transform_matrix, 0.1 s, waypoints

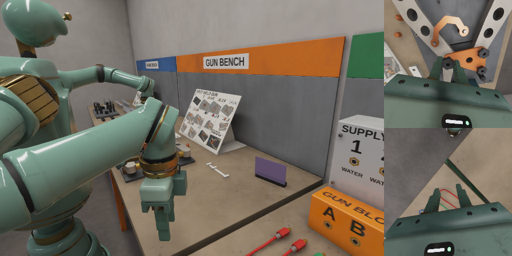R 271 -450 981, 0 0 -100, 56 83 0, 39. L 460 231 981, 0 0 -100, -91 41 -1, 28. Base. Camera 167 -782 1287, 44 84 -30, 88 -48 -6
right matrix: -0.831 0.556 0.001 0.271 0.556 0.831 0.001 -0.450 0.000 0.001 -1.000 0.981; gripper: 0.039
left matrix: -0.407 -0.913 0.004 0.460 -0.913 0.407 -0.004 0.231 0.002 -0.005 -1.000 0.981; gripper: 0.028
base: 0.000 0.000 0.000

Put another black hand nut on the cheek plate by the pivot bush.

right matrix: -0.837 0.548 0.001 0.271 0.548 0.837 -0.001 -0.450 -0.002 -0.001 -1.000 0.981
left matrix: -0.357 -0.934 0.003 0.460 -0.934 0.357 -0.004 0.243 0.003 -0.005 -1.000 0.974; gripper: 0.000
